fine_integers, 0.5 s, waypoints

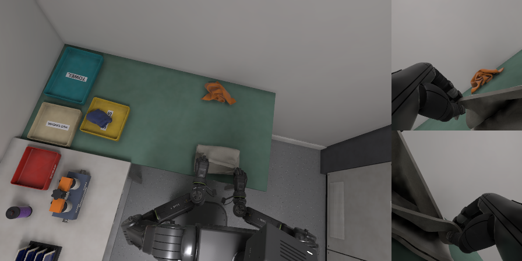R 383 -93 42, 74 6 -67, 67 0 74, 0, tips 14 36 103, 17 49 106, 2 48 106, -11 41 103, -23 44 92. L 408 82 107, 67 -7 -74, -74 0 -67, 0, tips 9 -34 104, 16 -41 105, 4 -43 106, -10 -38 103, -23 -40 92. Base. Camera 189 228 1213, 31 -7 -95, 12 -99 11
38282,-9271,4237,17213,17647,8207,0,1401,3592,10286,1690,4899,10559,243,4779,10574,-1054,4140,10251,-2321,4365,9161,40828,8242,10724,-17872,18427,-7564,0,918,-3378,10427,1608,-4113,10496,431,-4316,10587,-1007,-3814,10255,-2336,-3974,9154,0,0,0

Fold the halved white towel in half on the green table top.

38274,-9293,4225,17218,17642,8200,0,1521,5122,9587,1684,3781,10092,330,4078,10246,-1054,4222,10249,-2320,4361,9162,38893,8938,8100,-17868,18434,-7528,3,1505,-5643,9477,1588,-2962,9967,427,-3499,10170,-1003,-3799,10247,-2310,-4003,9127,-30,-33,-4
